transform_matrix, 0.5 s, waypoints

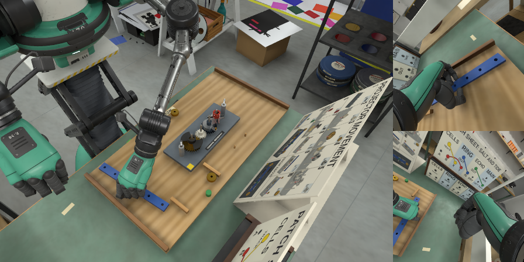R 531 -280 263, 0 0 -100, 100 0 0, 0, tips 21 44 80, 17 48 124, 6 44 75, -10 40 66, -22 38 60. L 511 -149 8, 1 -2 -100, -21 98 -2, 11, tips 17 -28 106, 18 -65 108, 6 -43 74, -10 -40 66, -21 -39 60. Base. Camera 875 -282 724, -43 44 -79, 71 70 1
right matrix: -0.002 1.000 0.000 0.531 1.000 0.002 0.004 -0.280 0.004 0.000 -1.000 0.263; gripper: 0.000; thumb: 0.021 0.044 0.080; index: 0.017 0.048 0.124; middle: 0.006 0.044 0.075; ring: -0.010 0.040 0.066; little: -0.022 0.038 0.060
left matrix: -0.978 -0.208 0.010 0.511 -0.208 0.978 -0.018 -0.149 -0.006 -0.020 -1.000 0.008; gripper: 0.011; thumb: 0.017 -0.028 0.106; index: 0.018 -0.065 0.108; middle: 0.006 -0.043 0.074; ring: -0.010 -0.040 0.066; little: -0.021 -0.039 0.060
base: 0.000 0.000 0.000

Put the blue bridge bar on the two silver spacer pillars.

right matrix: -0.002 1.000 -0.001 0.531 1.000 0.002 0.004 -0.280 0.004 -0.001 -1.000 0.263; index: 0.017 0.047 0.125
left matrix: -0.983 -0.184 0.010 0.511 -0.184 0.983 -0.023 -0.146 -0.005 -0.025 -1.000 0.028; gripper: 0.000; thumb: 0.018 -0.043 0.100; index: 0.020 -0.050 0.101; middle: 0.006 -0.043 0.069; ring: -0.010 -0.040 0.061; little: -0.020 -0.039 0.056
